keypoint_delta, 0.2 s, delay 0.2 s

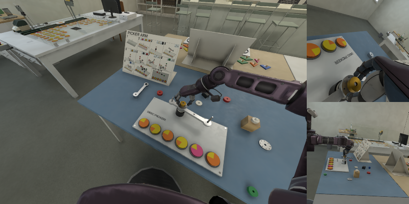R 151 405 322, 1 100 -1, -97 1 26, 35, tips 13 15 105, 20 63 105, 5 63 106, -8 34 55, -18 33 49. Base. Camera 512, 0 78 63, 100 0 0

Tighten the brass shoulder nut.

R500500500471501529524499472t500509500i500492500m500492500r500500499l500500500 B500500500
